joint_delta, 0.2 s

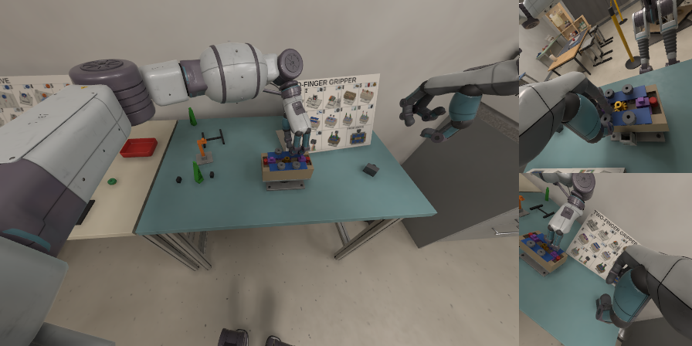R joints 122 77 -82 125 84 -67 25, 614 -297 300, 0 -1 -100, 90 43 0, 13, tips 24 34 133, 26 82 135, 9 54 93. L joints 111 26 -91 81 125 -85 -90, 687 -17 133, -1 -3 -100, 79 62 -2, 16, tips 22 -39 153, 34 -76 154, 9 -76 155. Torso joints 458. Base. Head 11 51. Camera 202 14 561, 62 12 -77, 18 -98 0

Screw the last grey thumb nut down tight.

R500501500500501501499501t500500500i499501500m500500500 L512420482428478325266485t498484495i498508498m500510496
